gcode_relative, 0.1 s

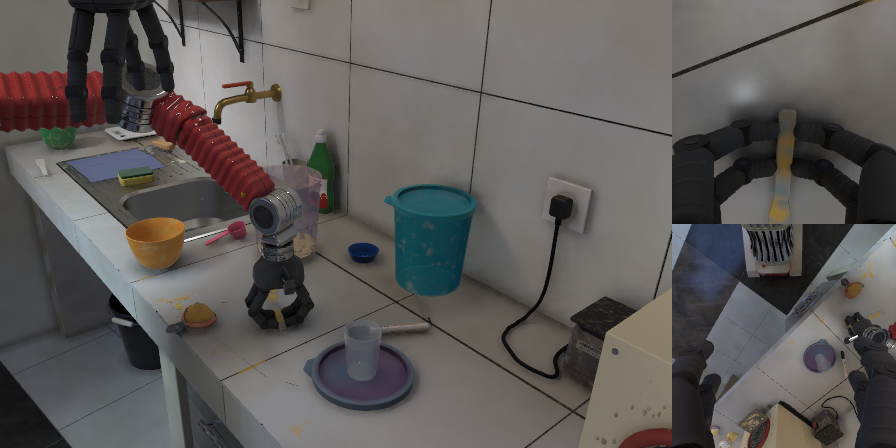R 464 81 505, 0 0 -100, 0 100 0, 126, tips 18 -74 147, 18 74 147, -18 74 147, -18 -74 147. L 558 397 -3, 1 0 -100, -91 -42 0, 10, tips 18 15 130, 18 -11 130, -18 -13 130, -18 14 130. Camera 771 -553 654, -10 90 -42, 99 12 1

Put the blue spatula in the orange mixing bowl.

T2 G91 G1 X0.0 Y0.0 Z0.0 A0.0 B0.0 C0.0 S0.0
